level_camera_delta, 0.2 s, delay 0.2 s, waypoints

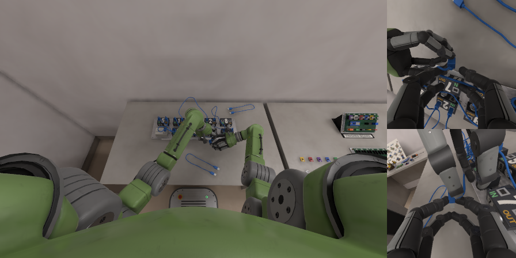R 123 762 319, -86 50 -9, 9 32 94, 6, tips 18 -10 145, 18 13 145, -18 4 147, -18 -5 146. L 96 731 358, 38 93 5, -92 38 -10, 27, tips 19 21 146, 18 -22 146, -18 -22 146, -18 22 147. Base. Head 0 60. Camera 839, 0 87 49, 100 0 0

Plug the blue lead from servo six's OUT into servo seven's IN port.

R500500500500500500494t500529482i500460473m500458465r500542467 L503506491500500499510t500500500i500490502m500500500r500500500 B500500500 E499500
